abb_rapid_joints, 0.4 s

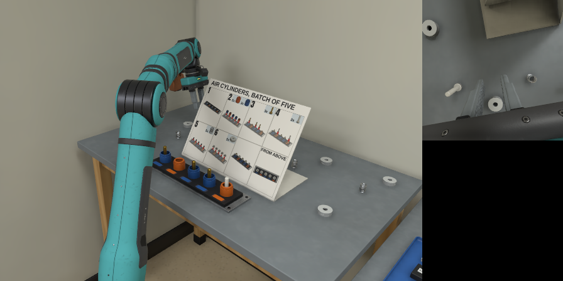R joints -57 24 68 -13 96 -58, 536 646 124, 11 -24 -96, -91 -42 0, 28. Base. Camera 12 -708 664, 35 83 -43, 92 -39 1
MoveAbsJ [-57.2,23.5,68.4,-12.9,96.1,-58.3], vmax, fine, tool0;
g_MoveTo 27.6;
Set_base [0.0,0.0,0.0];

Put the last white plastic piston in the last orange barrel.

MoveAbsJ [-55.0,34.4,54.1,-14.5,97.9,-65.9], vmax, fine, tool0;
